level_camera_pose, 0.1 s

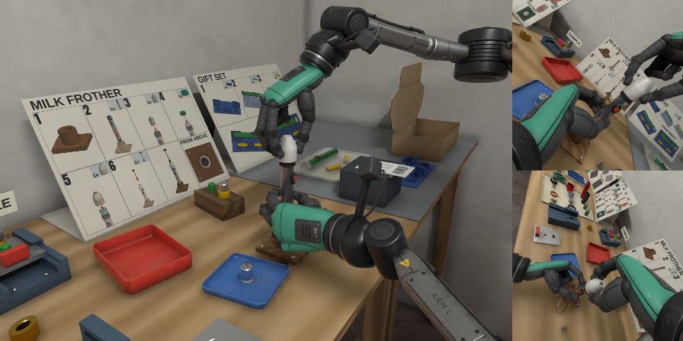R 48 189 631, 0 100 0, -95 0 -32, 23, tips 15 27 124, 26 64 125, 9 66 126, -10 43 56, -22 41 51. L 48 285 626, -6 16 98, 100 0 6, 15, tips 25 -31 124, 31 -61 125, 9 -61 124, -10 -43 56, -22 -42 51. Base. Camera 383, -1 34 94, 100 2 0
R512547408500600500405500468023t500500500i500500500m500500500r500500500l500500500 L512571406494516598600500506015t500500500i500500500m500500500r500500500l500500500 B500500500

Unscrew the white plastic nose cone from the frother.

R512545408500600500405500468008t506540481i495481493m497479490l501500501 L512573407494517598600500506001t496459479i489521491m496519491
